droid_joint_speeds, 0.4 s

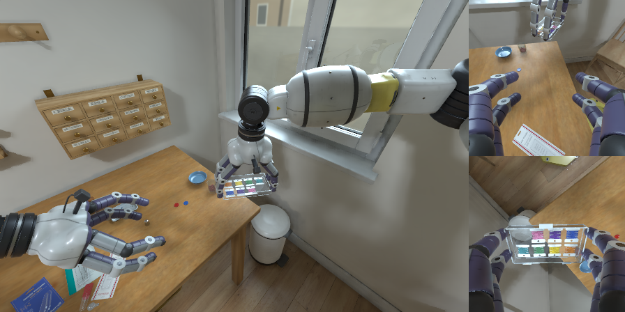R joints 110 30 -105 105 -79 78 162, 671 -146 126, 9 2 -100, 0 100 2, 183, tips 29 -106 236, 29 103 236, -29 104 236, -29 -105 235. L joints 120 74 -127 141 -92 27 -89, 522 197 146, 34 -71 -61, -90 -43 0, 136, tips 29 81 235, 29 -80 235, -29 -80 235, -29 81 235. Torso joints 505. Camera 158 -14 646, 80 -13 -59, -17 -99 0

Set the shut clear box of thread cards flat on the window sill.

[0.04, 0.22, -0.05, -0.23, 0.03, 0.12, 0.21, 0.16, 0.000, 0.000, 0.000, 0.000, 0.000, 0.000, 0.000, 0.000, 0.000, 0.000, 0.000, 0.000, 0.00, 0.00, 0.00, 0.00, 0.00, 0.00, 0.00, 0.33, 0.000, 0.000, 0.000, 0.000, 0.000, 0.000, 0.000, 0.000, 0.000, 0.000, 0.000, 0.000, 0.000]
